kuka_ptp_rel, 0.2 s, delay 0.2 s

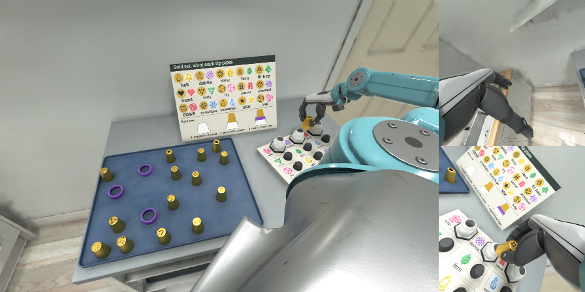R joints 97 123 -111 84 110 -37 -30, 200 -719 942, 0 1 -100, 94 -35 0, 23, tips 16 28 124, 21 65 126, 4 66 125. L joints 124 26 -54 64 67 -115 31, 520 226 1427, 0 0 -100, -100 0 0, 96, tips 15 12 123, 21 -106 124, 4 -106 125. Torso joints 345. Base. Head -52 46. Camera 105 -63 1402, 43 -55 -72, -79 -62 0

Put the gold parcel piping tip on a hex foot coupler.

R: PTP_REL {A1 -0.13, A2 -2.21, A3 -1.03, A4 -5.30, A5 0.23, A6 1.24, A7 3.63}
R: GRIP(8.2)
L: PTP_REL {A1 -0.01, A2 0.06, A3 0.02, A4 0.06, A5 0.02, A6 -0.01, A7 0.00}
